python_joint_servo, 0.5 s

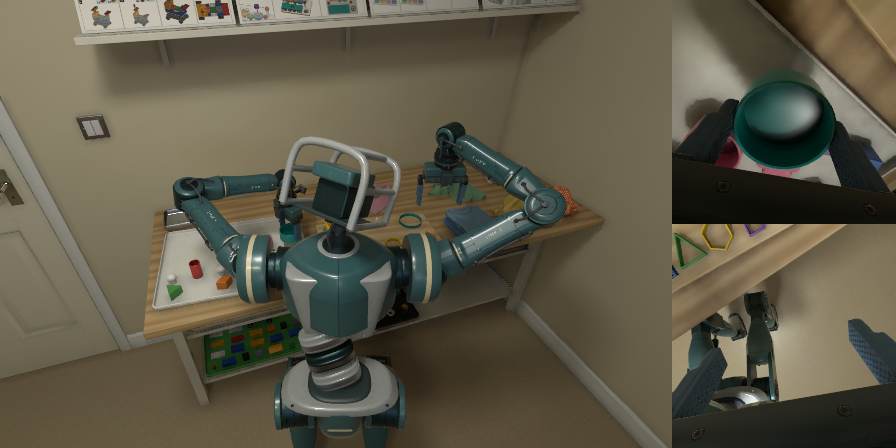R joints 0 122 38 115 -44 105 -137, 285 -303 289, 0 0 -100, 0 -100 0, 110. L joints 117 45 -111 114 -73 81 15, 409 177 84, 0 0 -100, -75 -67 0, 79. Torso joints 257. Base. Camera -686 -4 909, 81 1 -59, 1 -100 -1
right.servo_j([0.003, 2.123, 0.668, 2.004, -0.762, 1.834, -2.398])
right.gripper.move(0.110)
left.servo_j([2.043, 0.788, -1.941, 1.983, -1.278, 1.419, 0.270])
left.gripper.move(0.079)
torso.move(0.257)
base.move(0.000, 0.000, 0.000)

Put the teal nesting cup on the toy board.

left.servo_j([2.097, 0.686, -1.859, 2.049, -1.184, 1.443, 0.435])
left.gripper.move(0.074)
